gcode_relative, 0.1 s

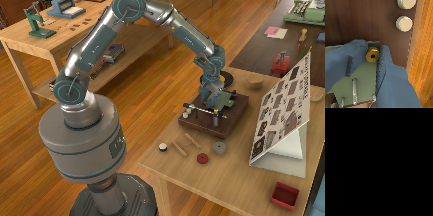R 534 192 71, -18 14 -97, -77 59 23, 19. Base. Camera 662 -810 876, -24 73 -63, 97 23 -10

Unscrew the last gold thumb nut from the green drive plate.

G91 G1 X-0.7 Y-2.0 Z0.1 A-0.1 B0.0 C12.8 S12.9
